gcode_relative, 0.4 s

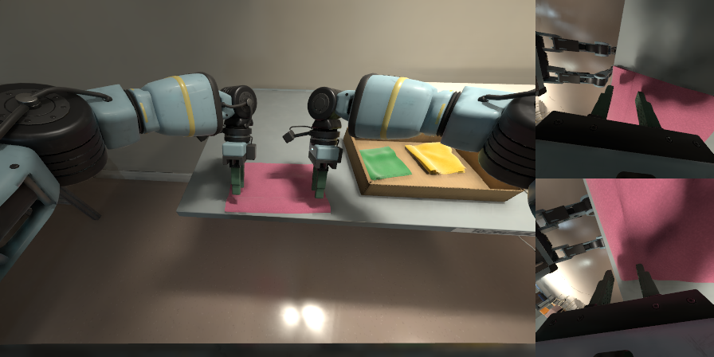R 521 -131 42, -49 3 -87, 87 -6 -49, 40. L 532 78 42, -49 4 -87, 87 -6 -49, 40. Base. Head 0 49. Camera 215 0 435, 66 0 -75, 0 -100 0

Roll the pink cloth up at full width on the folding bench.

T1 G91 G1 X-10.3 Y0.5 Z5.5 A-1.1 B-14.6 C0.2 S48.1
T2 G91 G1 X-11.1 Y1.0 Z6.0 A-0.7 B-14.6 C0.2 S47.6
